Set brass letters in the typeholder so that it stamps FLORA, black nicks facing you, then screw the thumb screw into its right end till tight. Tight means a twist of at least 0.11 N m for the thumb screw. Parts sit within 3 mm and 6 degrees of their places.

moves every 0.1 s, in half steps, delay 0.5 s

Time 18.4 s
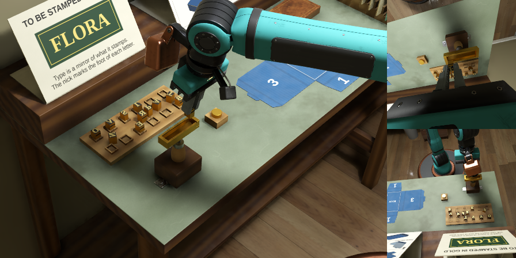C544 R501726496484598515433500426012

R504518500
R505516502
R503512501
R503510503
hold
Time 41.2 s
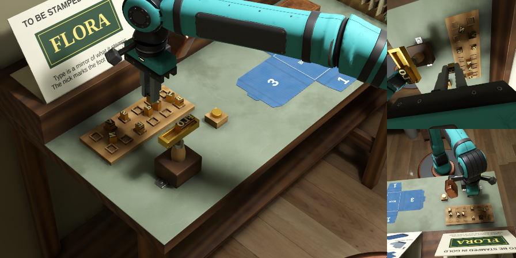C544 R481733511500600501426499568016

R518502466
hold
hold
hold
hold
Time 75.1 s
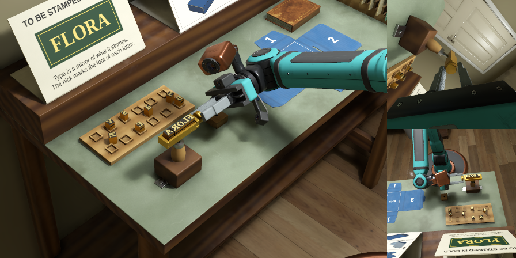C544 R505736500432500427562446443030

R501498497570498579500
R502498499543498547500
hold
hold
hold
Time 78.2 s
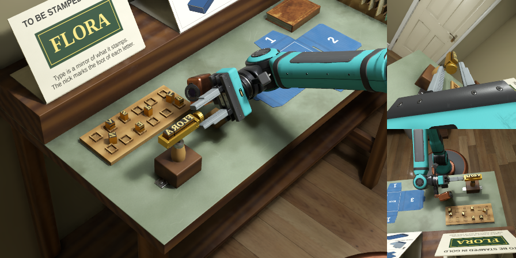C544 R505736500432500426464413533039

R501498497594500605500
R501498497594498605500
R502498499596500604500
R502498499596500604500
R502498499596500604500
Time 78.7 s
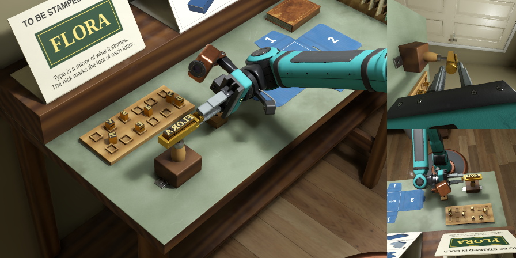C544 R505736500432501427531409471030

R501498497596498604500
R501498497593498601500
R501498497586498595500
R502498499555500561500
R502498499514500516489
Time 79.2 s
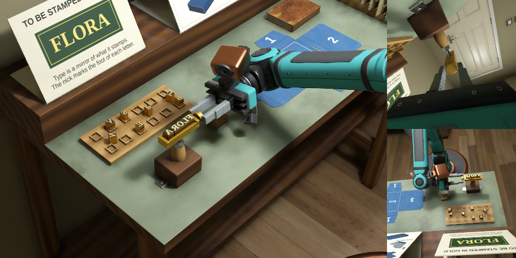C544 R505736500432500427573487432030

R502498499467500464500
R501498497433500427500
R501498497415500406500
R501498497407500399500
R501498497406500397493
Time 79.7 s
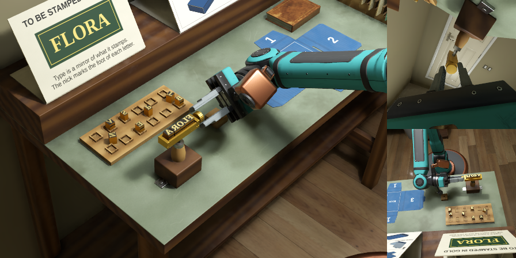C544 R505736500432500426555566449030

R501498497404500396504
R501498497406500395500
R501498497404500396500
R501498497406500395500
R501498497404500396500
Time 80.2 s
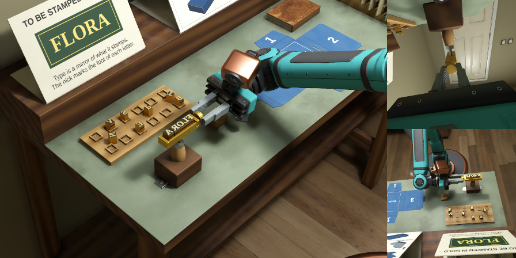C544 R505736500432500426574499432024

R501498497406500395500
R501498497406500395500
R501498497406500397500
R501498497410500400500
R501498497423500416500
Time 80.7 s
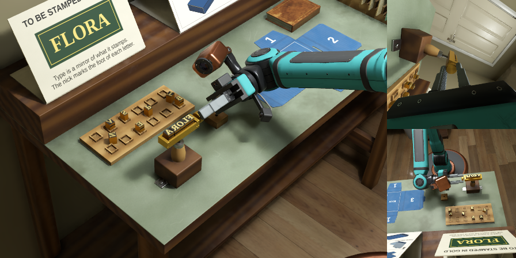C544 R505736500432500426539415464024

R501498497462500458500
R501496497504500505515
R501496497549500552506
R501496497576500582500
R504498498589500598500
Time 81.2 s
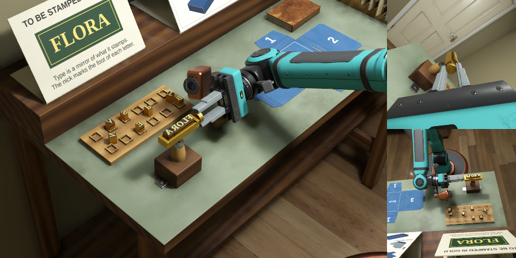C544 R505736500432500426469409529024

R502498499594500603500
R502500499596500604500
R501498497596500604500
R501498497596500604500
R501498497594500605500
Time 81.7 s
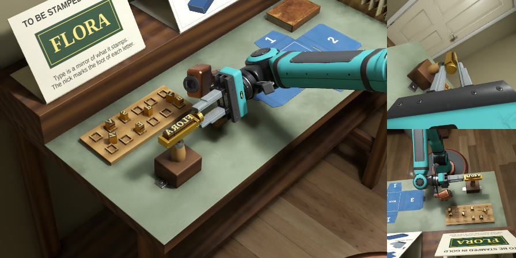C544 R505736500432500426485402514030

R502498499594498605500
R502498499594498605500
R502498499596500604500
R502498499596500604500
R501498497594500603500
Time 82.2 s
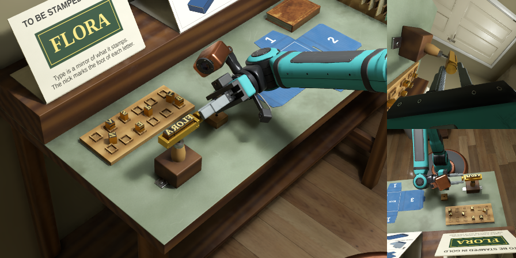C544 R505736500432501427552430451030

R501498497589498598500
R501498497571498576500
R502498499543500547500
hold
hold
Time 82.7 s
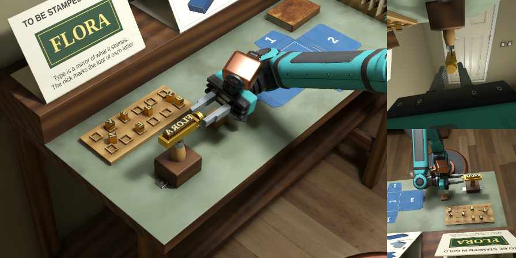C544 R505736500432500427571524434030

hold
hold
R501498497487500486489
R501498497473500468500
R501498497448500442500
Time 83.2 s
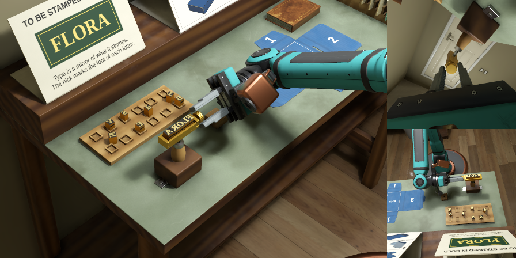C544 R505736500432500426551572453030

R501498497427500419500
R501498497411500404493
R501498497406500397504
R501498497405500398500
R501498497405500398500
R501498497404500396500
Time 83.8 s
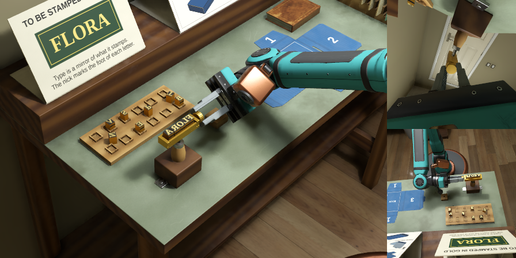C544 R505736500432500427563551442024

R501498497406500395500
R501498497406500395500
R501498497406500395500
R501498497406500395500
R501498497406500395500
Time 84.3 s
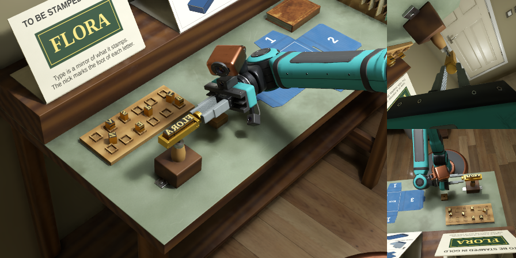C544 R505736500432500426569466436023

R501498497406500397500
R501498497410500400500
R501498497431500423500
R501498497470500467500
R501498497516500517515
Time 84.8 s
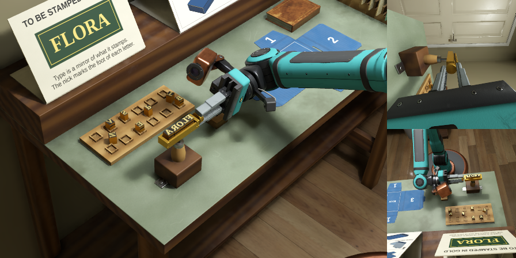C544 R505736500432500426508401493023

R501498497554500559506
R501496497579500585500
R502496499590500600500
R502498499594500605500
R502498499594500605500
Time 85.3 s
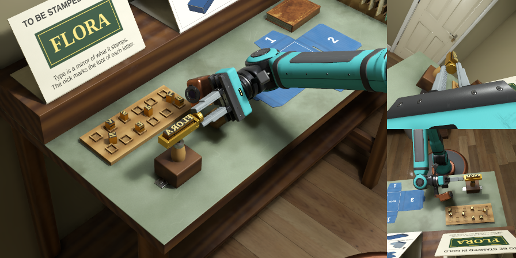C544 R505736500432500426459417538023

R501498497596500604500
R501498497596500604500
R501498497596500604500
R502498499594500605500
R502498499594498605500
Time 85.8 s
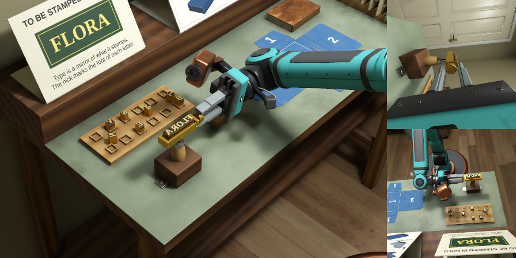C544 R505736500432500426517403484029

R502498499594498605500
R501498497596500604500
R501498497593500601500
R501498497588500595500
R502498499554500559500
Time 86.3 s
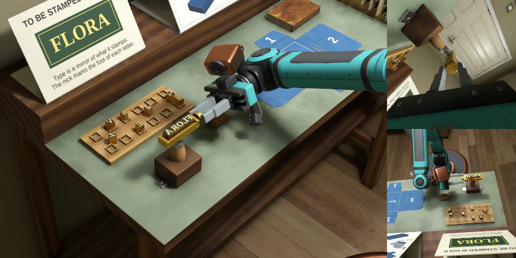C544 R505736500432500427567458438029

R502498499514500516489
R502498499467500464500
R501498497435498428500
R501498497415500406500
R501498497407500399500
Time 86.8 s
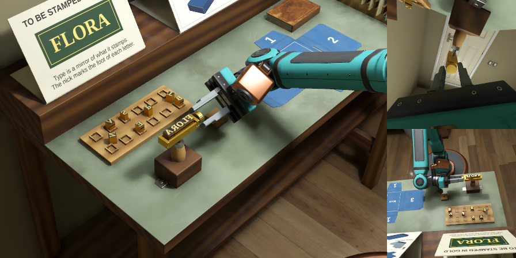C544 R505736500432500427559560446029

R501498497404500396493
R501498497404500396504
R501498497404500396500
R501498497406500395500
R501498497406500395500
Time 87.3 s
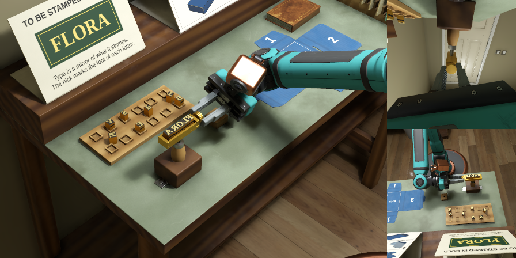C544 R505736500432500426571529435024

R501498497406500395500
R501498497406500395500
R501498497406500395500
R501498497406500397500
R501498497410500400500
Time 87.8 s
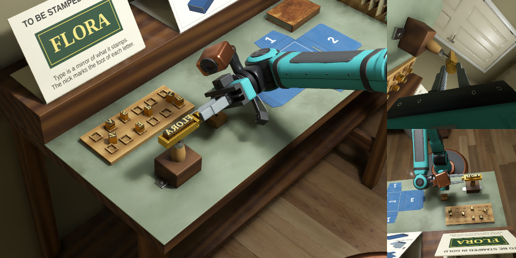C544 R505736500432500426556434449023

R501498497423500416500
R501498497462500458500
R501498497506500504515
R501496497549500552506
R501496497576500582500
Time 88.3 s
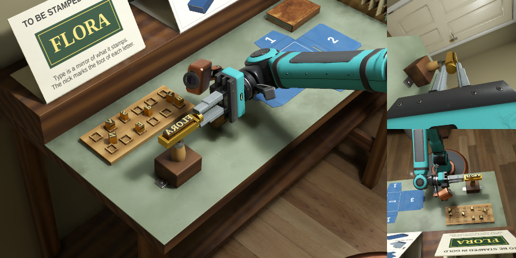C544 R505736500432500426482403517023

R502498499589500598500
R502498499594500603500
R502498499594500605500
R501498497596500604500
R501498497596500604500
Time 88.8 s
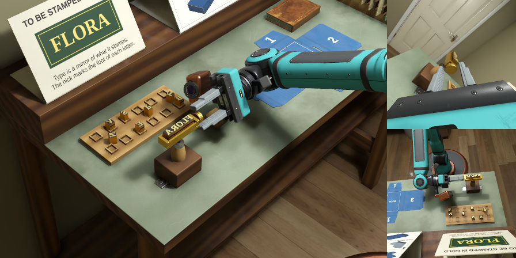C544 R505736500432500426466411531037

R501498497596500604500
R502498499594498605500
R502498499594498605500
R502498499594498605500
R502498499594500605500
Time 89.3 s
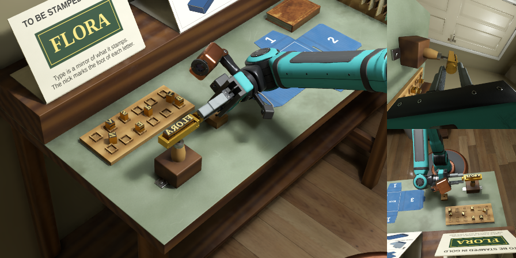C544 R505736500432500426535412468029

R501498497594500603500
R501498497589500598500
R501498497572500578500
R502498499543500547500
hold
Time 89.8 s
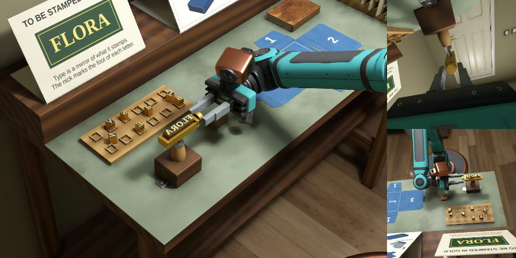C544 R505736500432500426574503432029

hold
hold
hold
R501498497489500485489
R501498497473500468500
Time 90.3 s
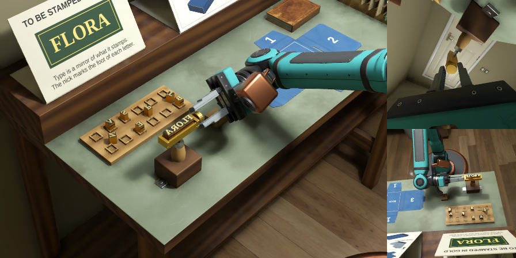C544 R505736500432500426552571452029

R501498497448500442500
R501498497425500419500
R501498497412500405493
R501498497407500399504
R501498497406500397500
R501498497404500396500
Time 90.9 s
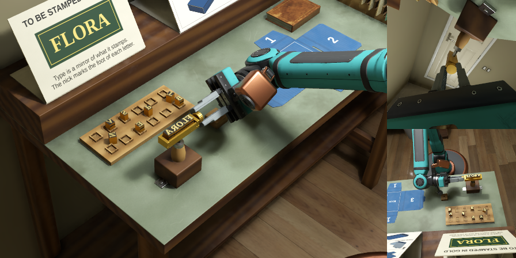C544 R505736500432500426558562447024

R501498497404500396500
R501498497404500396500
R501498497406500395500
R501498497406500395500
R501498497406500395500
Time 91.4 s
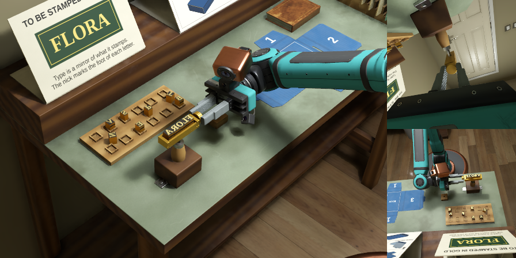C544 R505736500432500426573486433024

R501498497406500395500
R501498497406500397500
R501498497410500400500
R501498497431500423500
R501498497470500467500
